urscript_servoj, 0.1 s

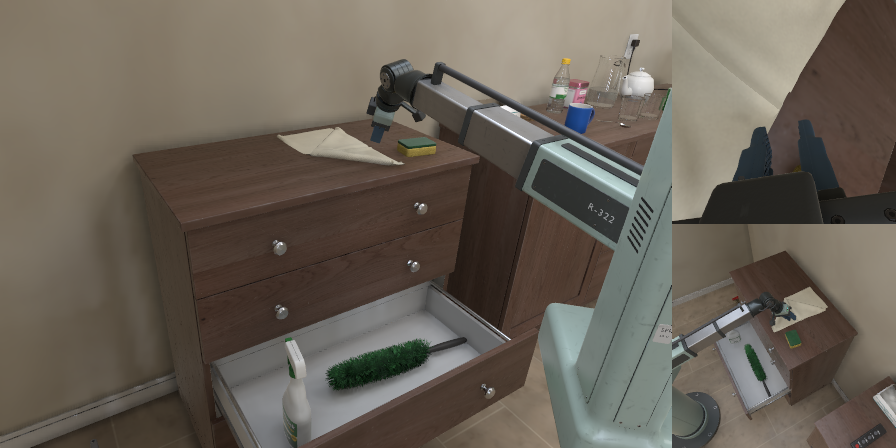R joints -45 100 143 146 -13 -67 -44, 712 604 957, 52 24 -82, 85 -6 52, 27. Camera -583 432 1355, 86 19 -47, 23 -97 3
servoj([-0.7889, 1.7434, 0.143, 0.146, -0.2185, -1.1721, -0.7680])
rq_move(182)

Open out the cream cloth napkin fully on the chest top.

servoj([-0.7811, 1.7486, 0.187, 0.190, -0.1922, -1.3526, -0.5417])
